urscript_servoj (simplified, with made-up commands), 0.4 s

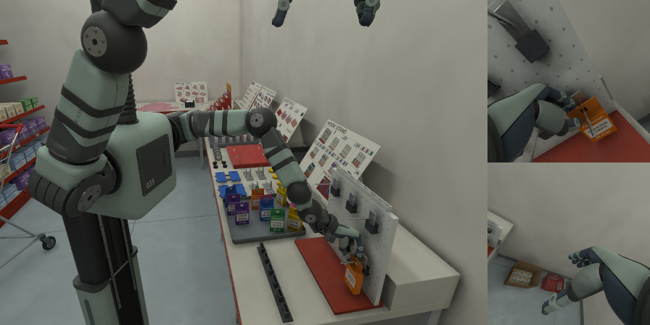R joints 155 -2 0 26 29 -92 -27, 526 -212 1554, 0 0 -100, 100 0 0, 81, tips 13 -10 103, 18 89 104, 3 89 105, -11 90 102. L joints 104 -2 25 74 36 21 31, 665 139 948, 30 -13 -95, -82 -55 -18, 11, tips 11 -24 104, 20 -46 105, 5 -49 106, -9 -35 49. Torso joints 842. Base. Camera 545 -596 1523, -26 89 -38, 96 28 0
right: servoj([2.7047, -0.0424, -0.0012, 0.4495, 0.5144, -1.6130, -0.4769])
right: rq_move(0)
right: set_thumb([0.013, -0.010, 0.103])
right: set_index([0.018, 0.089, 0.104])
right: set_middle([0.003, 0.089, 0.105])
right: set_ring([-0.011, 0.090, 0.102])
left: servoj([1.8126, -0.0286, 0.4276, 1.2930, 0.6293, 0.3631, 0.5488])
left: rq_move(219)
left: set_thumb([0.011, -0.024, 0.104])
left: set_index([0.020, -0.046, 0.105])
left: set_middle([0.005, -0.049, 0.106])
left: set_ring([-0.009, -0.035, 0.049])
set_torso([0.842])
set_base([0.000, 0.000, 0.0000])

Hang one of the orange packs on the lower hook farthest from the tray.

right: servoj([2.7051, -0.0424, -0.0010, 0.4503, 0.5150, -1.6127, -0.4775])
left: servoj([1.8614, -0.0209, 0.4395, 1.3313, 0.6442, 0.3497, 0.5519])
left: rq_move(216)
left: set_thumb([0.012, -0.027, 0.104])
left: set_index([0.020, -0.051, 0.105])
left: set_middle([0.005, -0.052, 0.106])
left: set_ring([-0.009, -0.034, 0.054])
